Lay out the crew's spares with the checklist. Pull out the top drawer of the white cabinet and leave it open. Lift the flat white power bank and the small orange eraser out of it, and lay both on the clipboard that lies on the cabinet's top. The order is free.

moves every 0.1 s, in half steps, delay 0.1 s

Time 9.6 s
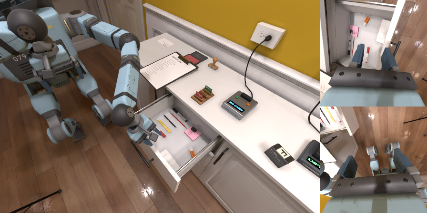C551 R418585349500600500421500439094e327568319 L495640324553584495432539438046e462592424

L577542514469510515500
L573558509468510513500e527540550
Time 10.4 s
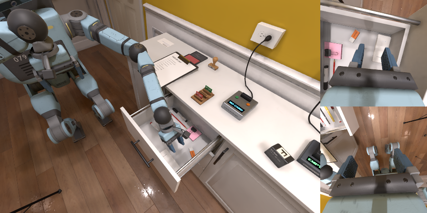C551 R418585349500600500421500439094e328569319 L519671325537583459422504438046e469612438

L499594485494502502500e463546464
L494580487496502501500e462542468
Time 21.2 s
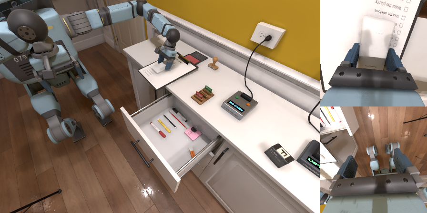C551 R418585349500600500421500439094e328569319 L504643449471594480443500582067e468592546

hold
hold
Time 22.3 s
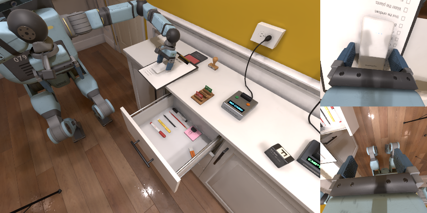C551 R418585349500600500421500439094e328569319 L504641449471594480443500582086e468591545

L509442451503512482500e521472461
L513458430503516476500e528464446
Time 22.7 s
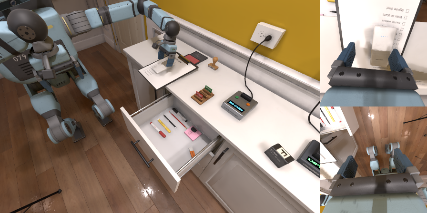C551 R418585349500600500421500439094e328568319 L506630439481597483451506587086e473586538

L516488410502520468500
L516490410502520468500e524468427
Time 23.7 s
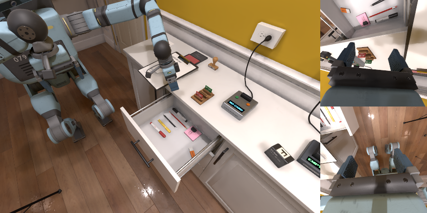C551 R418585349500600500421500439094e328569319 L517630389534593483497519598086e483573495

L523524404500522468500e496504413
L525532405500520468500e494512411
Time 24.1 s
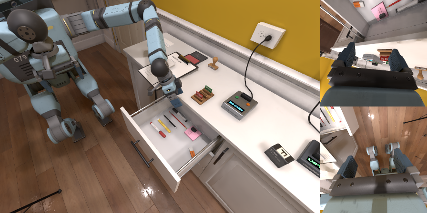C551 R418585349500600500421500439094e328569319 L523635368551583478517516597086e482574475

L530558412501520470500e483536411
L532568418500518475500e480546414
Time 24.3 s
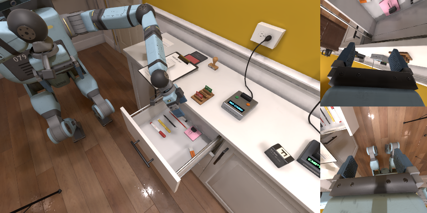C551 R418585349500600500421500439094e328569319 L526640358559576474526513596086e481577465

L532576426501514477500
L530586437499512479500
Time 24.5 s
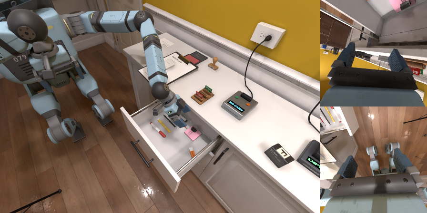C551 R418585349500600500421500439094e328569319 L529647348564571470534509594086e478582455

L529594448500512481500
L530598458499510485500
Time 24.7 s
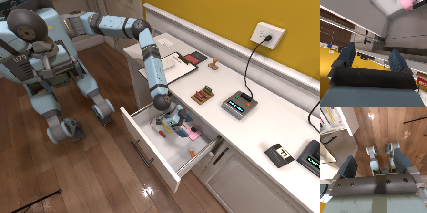C551 R418585349500600500421500439094e328569319 L533656341568566467539506592086e475589446

L530598465500508487500
L528598470501508489500
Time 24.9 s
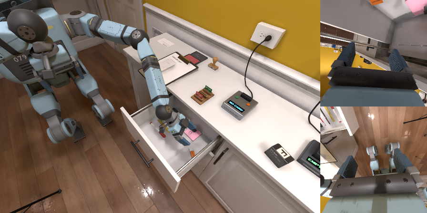C551 R418585349500600500421500439094e328569319 L536666336570562464543504590086e472598439

L525592473501506489500
L519572481499504492500
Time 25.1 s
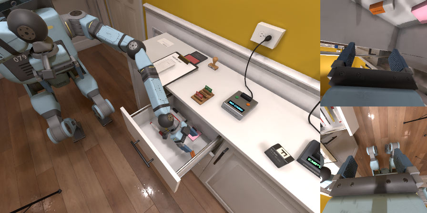C551 R418585349500600500421500439094e328569319 L539677332571559462546502589086e466608432

L511548488
L507524496499500498500
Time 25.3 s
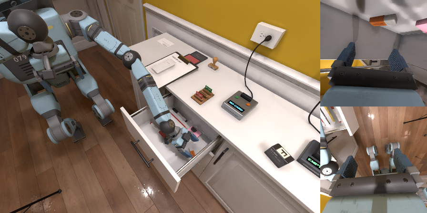C551 R419585349500600500421500439094e328569319 L541685330572557461547500588086e460617426

L503508501499500498500
hold
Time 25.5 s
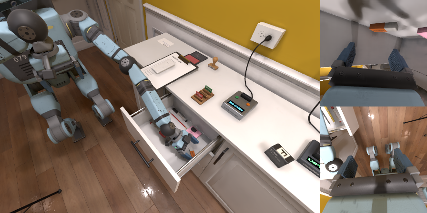C551 R418585349500600500421500439094e328569319 L541688329573556461547500588086e455622422

hold
R500502500 L500502500
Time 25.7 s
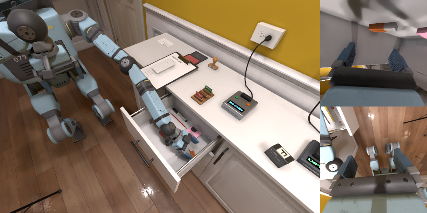C551 R418585349500600500421500439094e328569319 L542688329573556461548500588086e456622423

R500510500e500510500 L500512500e496508495
R500526500e500526500 L500528500e499524496
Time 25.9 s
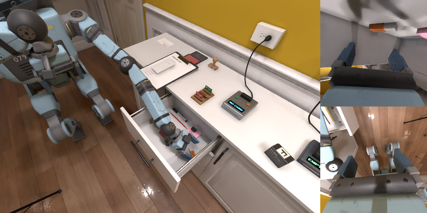C551 R418585349500600500421500439094e328569319 L542688329573556461547500588086e456622423

R500538500e500538500 L500540500e500538500
R502538499e500538500 L502540499e503538501
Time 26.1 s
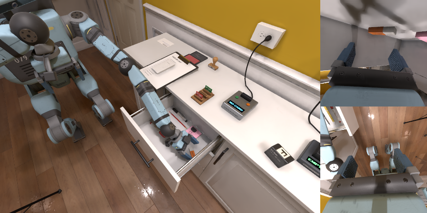C551 R418588350500600500421500439094e328571319 L542691329573556461547500588086e455624422

R500528500e500530500 L502528499e502528499
Le500514500
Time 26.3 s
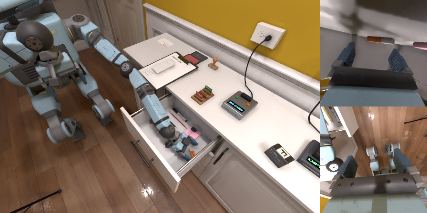C551 R419593349500600500421500439094e328576319 L542696329573556461547500588086e455629422

R500502500
hold
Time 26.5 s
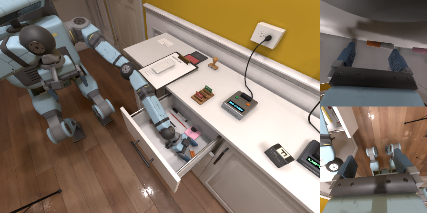C551 R418594349500600500421500439094e327578319 L542697329573556461547500588086e456631422

hold
hold
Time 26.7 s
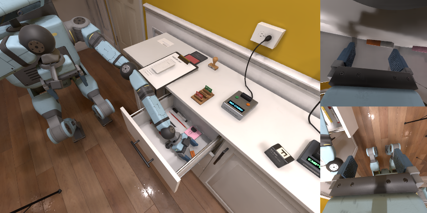C551 R418594350500600500421500439094e328577319 L542697329573556461547500588086e455631422

L498506501
L496512501500500500488
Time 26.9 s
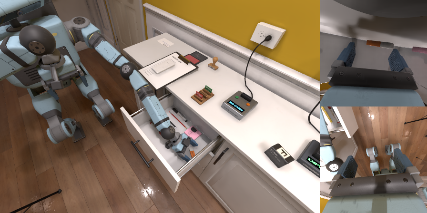C551 R419594349500600500421500439094e328578319 L542697329573556461547500588086e455631422

L492512501
L489508499500500500471
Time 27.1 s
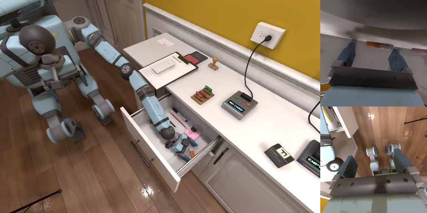C551 R418594349500600500421500439094e328578319 L541698329573556461547500588086e455632422

L484502497
L478500497500500500460
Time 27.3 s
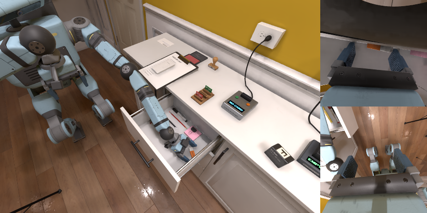C551 R418594349500600500421500439094e328578319 L540699329573556461547500588086e455631423

L478500499502500499460
L480498498500500500460
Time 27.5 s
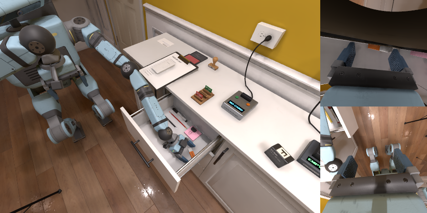C551 R418594349500600500421500439094e328578319 L538699329573556461547500588085e457629424

L484500497500500500473
L491500499
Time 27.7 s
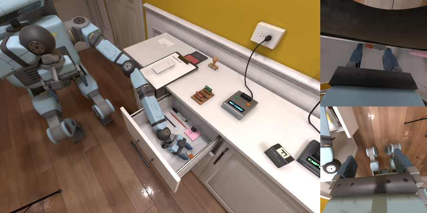C551 R418594349500600500421500439094e328578319 L536699329573556461547500588045e458628425

L496500499
hold
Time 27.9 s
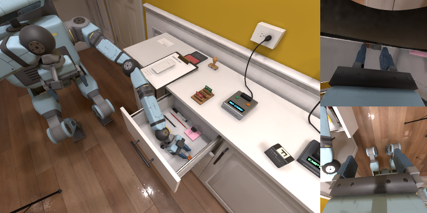C551 R418594349500600500421500439094e328578319 L534699328573556461547499588036e459627425

hold
L504502492501512504508
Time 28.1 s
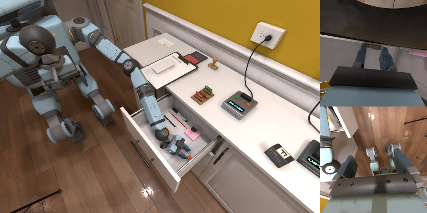C551 R418594349500600500421500439094e328578319 L534699328573556461547499588036e459627425

L509502484504526507500
L511502482504528507500
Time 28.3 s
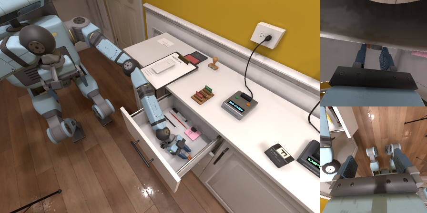C551 R418594349500600500421500439094e328578319 L535700327569558457553499585036e459627425

L509500482502524506500
L505500490501516502500
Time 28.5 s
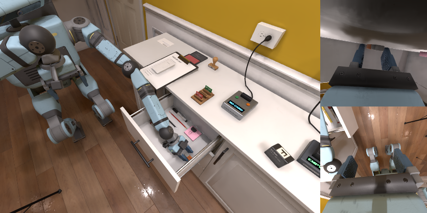C551 R418594349500600500421500439094e328578319 L536700325563560451561500579044e458629424

R500500500 L503500497
hold
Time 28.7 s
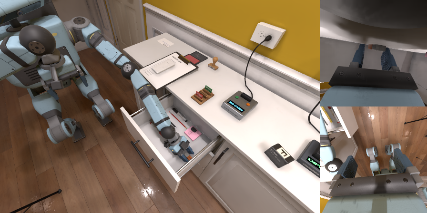C551 R418594349500600500421500439094e328578319 L536699324561560448565500576044e457631424

L500502500500500500460
L501500502500500500460
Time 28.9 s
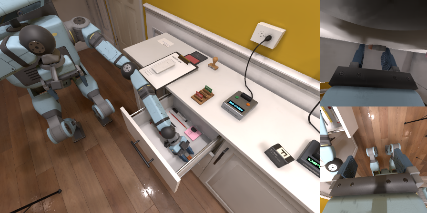C551 R418594349500600500421500439094e328578319 L536700324561560448565500576044e456631424

L500500500500500500460
L502500499500500500464
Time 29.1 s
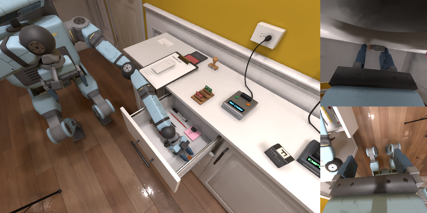C551 R418594349500600500421500439094e328578319 L536700324561560448565500576025e457631424

hold
hold
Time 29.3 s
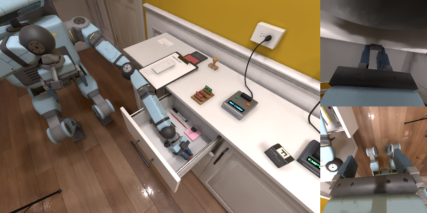C551 R418594349500600500421500439094e328578319 L537700324560560448565500576021e456631424

hold
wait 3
L492486496
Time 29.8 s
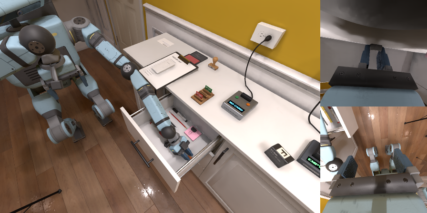C551 R418594349500600500421500439094e328578319 L537700324560560448565500576021e456632424

L485470492
L475444489500498500500
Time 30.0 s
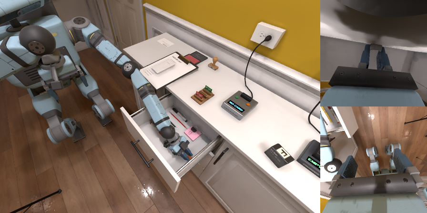C551 R419594349500600500421500439094e328578319 L536698324561560448565500576021e457630424

L465424491500496500500
L468410500500494500500
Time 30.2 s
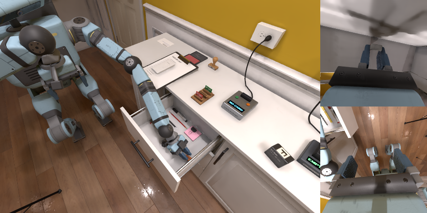C551 R418594349500600500421500439094e328578319 L532691322561560449564500577021e461624426

L472404511500492500500
L476402523500488500500e534418539
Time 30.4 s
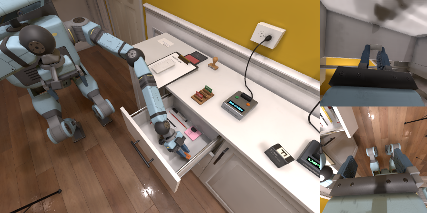C551 R418594349500600500421500439094e328578319 L529681323563560450562500578021e466615430

L479404530500484500500e528420539
L482408542500480500500
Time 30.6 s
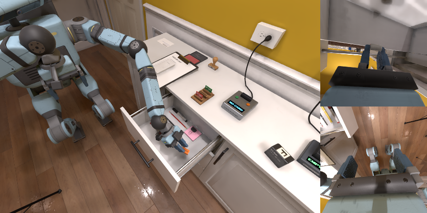C551 R419594349500600500421500439094e327577319 L526670326565560453558500581021e470606435

L484414552500476500500
L487416563502472499500
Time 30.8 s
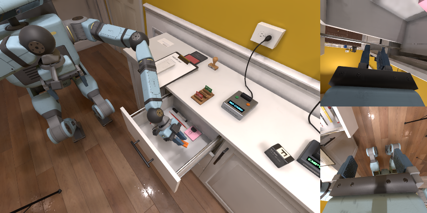C551 R418594349500600500421500439094e327577319 L524660331569559459552500586021e473598440

L486422572502470499500e515440550
L489430582500468500500
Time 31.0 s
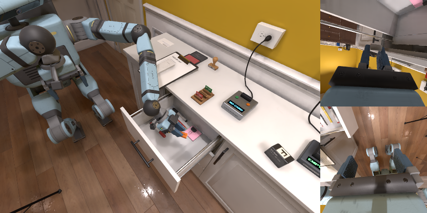C551 R418594349500600500421500439094e327577319 L522649340574559468540499592021e476588448

L494438589500466500500
L496448594502464499500
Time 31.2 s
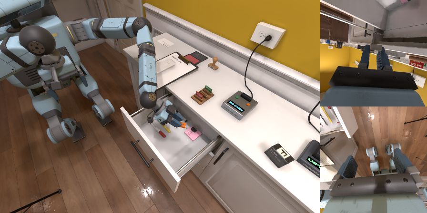C551 R418594349500600500421500439094e328578319 L522644347577559475531500595021e477586452

L496460596502464499500
L499470597501462497500e509474552
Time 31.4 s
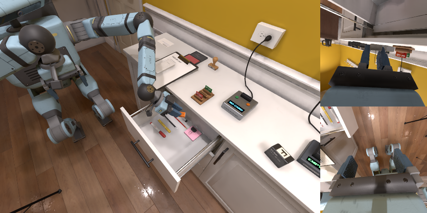C551 R418594350500600500421500439094e328578319 L521639358580558486518499598021e478582458

L498474602501462497500e509476552
L496474602502464499500e508480554
